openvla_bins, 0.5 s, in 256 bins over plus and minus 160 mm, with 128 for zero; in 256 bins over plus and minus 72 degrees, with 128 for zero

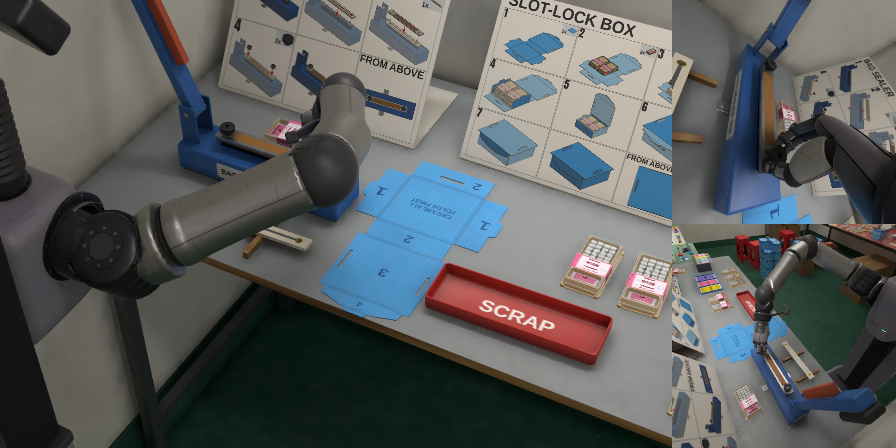R -31 -112 1841, 4 75 66, -37 -60 71, 17, tips 12 22 104, 19 52 105, 3 52 105, -9 36 47. Camera 1239, -3 -75 -67

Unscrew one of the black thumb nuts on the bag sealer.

128 128 127 126 68 75 6 127 123 131 129 131 130 129 131 130 128 128 128
